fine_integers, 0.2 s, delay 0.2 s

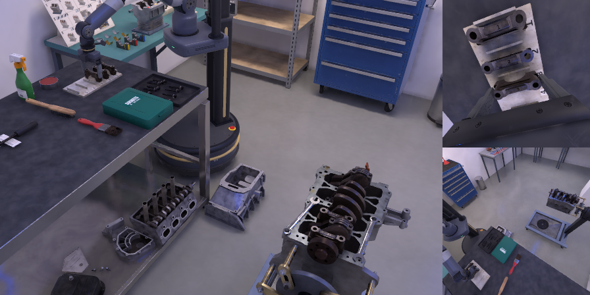R 652 147 856, 0 0 -100, -49 87 0, 95. Base. Camera 1100 2175 1864, -41 -69 -60, -86 50 2
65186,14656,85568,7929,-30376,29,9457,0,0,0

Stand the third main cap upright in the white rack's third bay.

65206,14660,85156,7931,-30387,28,8462,1,2,0
